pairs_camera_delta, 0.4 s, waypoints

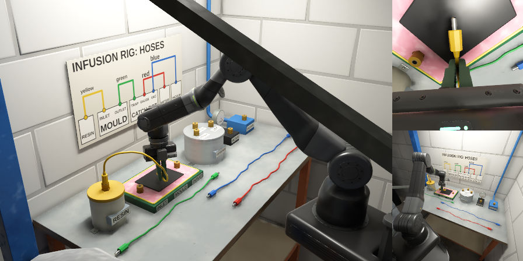R -122 166 1369, 6 96 27, 95 -14 29, 5. Base. Camera 782, -1 -91 -40

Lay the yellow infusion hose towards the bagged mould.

position x=+7 y=+14 z=+12 rotation rx=-0.1 ry=+5.3 rz=+2.3 grip=-5
